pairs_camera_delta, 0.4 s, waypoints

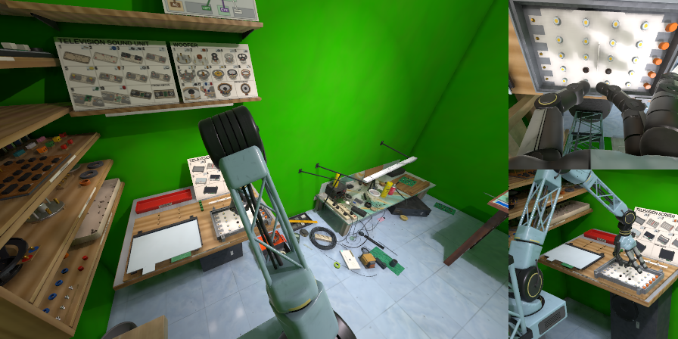R -76 239 980, -4 85 52, 92 -18 36, 9, tips 0 -17 176, 30 118 163, 0 15 178, -30 121 160. Base. Camera 838, 0 -84 -54

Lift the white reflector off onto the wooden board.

position x=-2 y=+2 z=+7 rotation rx=+0.1 ry=+0.1 rz=-0.1 grip=-1 thumb thumb_x=+0 thumb_y=+0 thumb_z=+0 index index_x=+0 index_y=+7 index_z=-7 middle middle_x=+0 middle_y=+0 middle_z=+0 ring ring_x=+0 ring_y=+4 ring_z=-4 | base forward=+0 left=+0 turn_left=+0.0
